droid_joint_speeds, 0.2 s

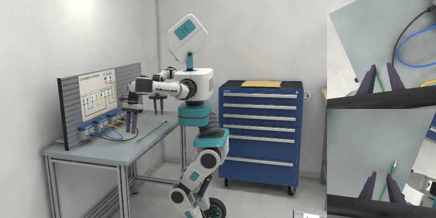R joints 95 33 -91 126 -87 99 -8, 336 -137 78, 3 -17 -98, -99 -17 0, 32. L joints 119 62 -120 127 -90 86 -49, 373 305 72, 6 17 -98, 94 -35 0, 34. Torso joints 290. Base. Camera -382 1988 621, 30 -93 -22, -95 -30 -4

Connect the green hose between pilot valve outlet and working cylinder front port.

[0.08, 0.33, -0.20, 0.42, 0.07, -0.15, 0.71, 0.74, -0.02, -0.02, 0.01, 0.30, 0.07, 0.04, 0.97, 0.72, -0.026, 0.000, 0.000, 0.00]
